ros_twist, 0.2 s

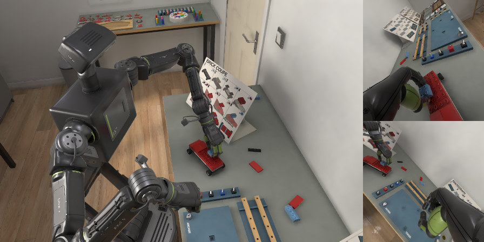R 441 -271 325, 0 0 -100, 77 64 0, 0, tips 17 37 106, 18 57 108, 6 43 74, -10 40 66, -22 39 60. L 436 164 84, 1 -1 -100, -76 65 -1, 25, tips 13 -27 124, 22 -67 125, 4 -67 125, -10 -43 56, -22 -42 51. Base. Camera 585 -675 1061, -24 70 -68, 96 28 -5

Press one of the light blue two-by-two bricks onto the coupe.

right_twist: {linear: {x: 0.000, y: 0.000, z: 0.000}, angular: {x: 0.00, y: 0.00, z: 0.00}}
right_gripper: {position: 0.000}
right_thumb: {thumb_x: 0.000, thumb_y: 0.000, thumb_z: 0.000}
right_index: {index_x: 0.000, index_y: 0.000, index_z: 0.000}
right_middle: {middle_x: 0.000, middle_y: 0.000, middle_z: 0.000}
right_ring: {ring_x: 0.000, ring_y: 0.000, ring_z: 0.000}
right_little: {little_x: 0.000, little_y: 0.000, little_z: 0.000}
left_twist: {linear: {x: 0.000, y: 0.009, z: -0.005}, angular: {x: 0.00, y: 0.01, z: -0.04}}
left_gripper: {position: 0.010}
left_thumb: {thumb_x: 0.000, thumb_y: 0.000, thumb_z: 0.000}
left_index: {index_x: 0.000, index_y: 0.000, index_z: 0.000}
left_middle: {middle_x: 0.000, middle_y: 0.000, middle_z: 0.000}
left_ring: {ring_x: 0.000, ring_y: 0.000, ring_z: 0.000}
left_little: {little_x: 0.000, little_y: 0.000, little_z: 0.000}
cmd_vel: {linear: {x: 0.000, y: 0.000}, angular: {z: 0.00}}
